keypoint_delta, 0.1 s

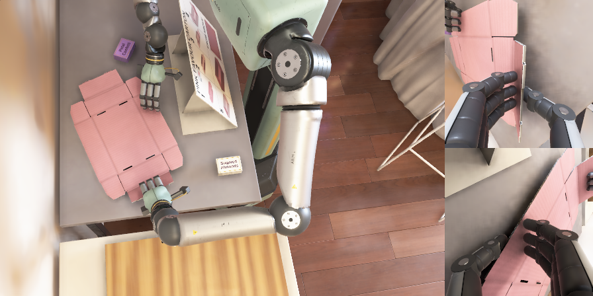R -138 1251 682, -6 75 -66, -18 -65 -73, 22, tips 0 -26 145, 23 15 147, 0 14 147, -23 14 147. L -117 1241 379, -26 74 63, 36 68 -64, 1, tips 0 9 142, 23 -11 146, 0 -10 146, -23 -9 145. Base. Camera 1285, 8 92 39, 100 -8 0

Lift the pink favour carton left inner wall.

R500500500499494494502505507t500509498i500495499m500497499r500497499 L503507510498510482502519479t500498499i500501500m500501500r500501500 B500500500
